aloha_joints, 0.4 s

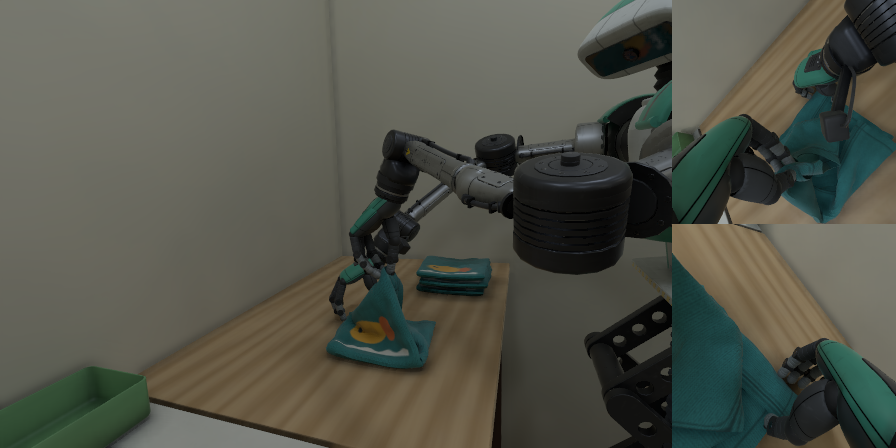R joints 97 11 -116 71 64 -36 56, 616 44 821, 3 1 -100, 90 43 3, 46, tips 15 16 124, 21 77 126, 4 78 126, -13 78 122, -27 80 109. L joints 76 50 -63 108 65 -87 42, 507 161 960, -24 4 -97, -95 18 24, 1, tips 15 -40 123, 21 -56 125, 4 -57 124, -13 -53 122, -28 -55 109. Torso joints 245. Base. Camera 287 871 1160, 40 -90 -15, -92 -40 -6
[1.328, 0.874, -1.105, 1.893, 1.130, -1.510, 0.731, 0.01, 0.015, -0.040, 0.123, 0.021, -0.056, 0.125, 0.004, -0.057, 0.124, -0.013, -0.053, 0.122, -0.028, -0.055, 0.109, 1.687, 0.198, -2.033, 1.238, 1.113, -0.629, 0.974, 0.48, 0.015, 0.016, 0.124, 0.021, 0.077, 0.126, 0.004, 0.078, 0.126, -0.013, 0.078, 0.122, -0.027, 0.080, 0.109, 0.245, 0.000, 0.000, 0.000]

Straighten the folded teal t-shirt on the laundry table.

[1.328, 0.874, -1.105, 1.892, 1.130, -1.510, 0.730, 0.00, 0.017, -0.057, 0.116, 0.020, -0.046, 0.121, 0.004, -0.054, 0.123, -0.013, -0.053, 0.122, -0.028, -0.054, 0.109, 1.680, 0.193, -2.033, 1.228, 1.109, -0.625, 0.974, 0.33, 0.016, 0.029, 0.122, 0.021, 0.069, 0.125, 0.004, 0.073, 0.125, -0.013, 0.071, 0.122, -0.027, 0.073, 0.109, 0.245, 0.000, 0.000, 0.000]
